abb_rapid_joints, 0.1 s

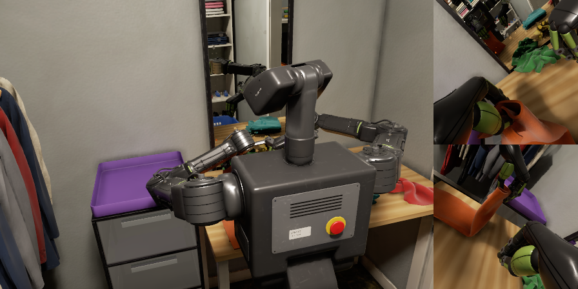R joints 82 49 -83 83 122 -59 -56, 529 -159 960, 3 17 -98, 17 97 18, 0, tips 13 44 123, 21 48 125, 4 50 124, -13 51 122, -27 53 109. L joints 67 19 -67 114 26 -103 72, 496 18 983, 18 0 -98, -98 0 -18, 4, tips 15 -36 125, 21 -55 126, 4 -56 126, -13 -50 122, -28 -51 109. Torso joints 406. Base. Camera -597 308 1580, 90 -18 -40, -22 -97 -6
T_ROB_R: MoveAbsJ [82.2,48.6,-83.3,83.1,122.3,-59.2,-56.5], vmax, fine, tool0;
T_ROB_R: g_MoveTo 0.0;
T_ROB_R: Set_thumb [13.1,43.9,123.0];
T_ROB_R: Set_index [20.9,48.3,124.9];
T_ROB_R: Set_middle [4.1,49.6,124.5];
T_ROB_R: Set_ring [-12.5,50.9,121.9];
T_ROB_R: Set_little [-27.5,52.8,109.4];
T_ROB_L: MoveAbsJ [67.1,19.1,-66.6,114.1,26.3,-103.2,71.9], vmax, fine, tool0;
T_ROB_L: g_MoveTo 4.5;
T_ROB_L: Set_thumb [15.4,-36.3,124.5];
T_ROB_L: Set_index [21.5,-55.3,125.9];
T_ROB_L: Set_middle [4.3,-56.1,125.7];
T_ROB_L: Set_ring [-13.0,-49.5,122.0];
T_ROB_L: Set_little [-27.7,-51.3,109.5];
Set_torso [405.6];
Set_base [0.0,0.0,0.0];

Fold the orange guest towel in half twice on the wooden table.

T_ROB_R: MoveAbsJ [81.8,49.7,-82.2,80.9,123.3,-61.8,-59.0], vmax, fine, tool0;
T_ROB_R: Set_thumb [16.5,57.7,117.4];
T_ROB_R: Set_index [20.0,41.1,121.3];
T_ROB_R: Set_middle [4.5,46.1,122.5];
T_ROB_R: Set_ring [-12.5,50.9,121.8];
T_ROB_L: MoveAbsJ [66.3,18.8,-66.4,109.3,27.0,-99.5,70.0], vmax, fine, tool0;
T_ROB_L: g_MoveTo 0.7;
T_ROB_L: Set_thumb [15.4,-38.6,123.9];
T_ROB_L: Set_index [21.3,-53.9,125.5];
T_ROB_L: Set_middle [4.4,-54.8,124.8];
T_ROB_L: Set_ring [-12.9,-50.2,121.9];
T_ROB_L: Set_little [-28.0,-51.9,109.5];
Set_base [0.2,0.1,0.0];
